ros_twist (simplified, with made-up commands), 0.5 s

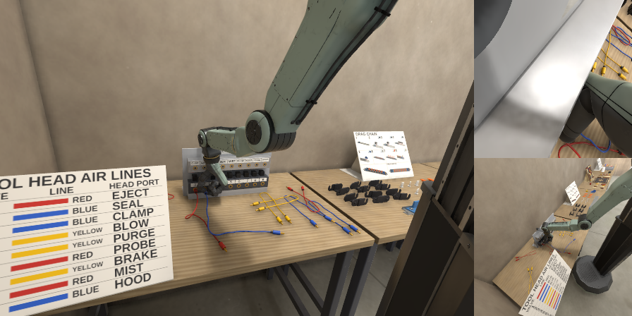R 565 -289 41, 39 31 -86, -61 -61 -50, 0, tips 23 42 129, 24 68 131, 8 54 76, -14 51 67. Base. Camera 102 386 491, 41 -85 -32, -89 -45 6

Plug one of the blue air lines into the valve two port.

twist: {linear: {x: 0.002, y: -0.002, z: 0.001}, angular: {x: 0.00, y: 0.00, z: 0.00}}
gripper: {position: 0.000}
thumb: {thumb_x: 0.000, thumb_y: 0.000, thumb_z: 0.000}
index: {index_x: 0.000, index_y: 0.000, index_z: 0.000}
middle: {middle_x: 0.000, middle_y: 0.000, middle_z: 0.000}
ring: {ring_x: 0.000, ring_y: 0.000, ring_z: 0.000}
cmd_vel: {linear: {x: 0.000, y: 0.000}, angular: {z: 0.000}}
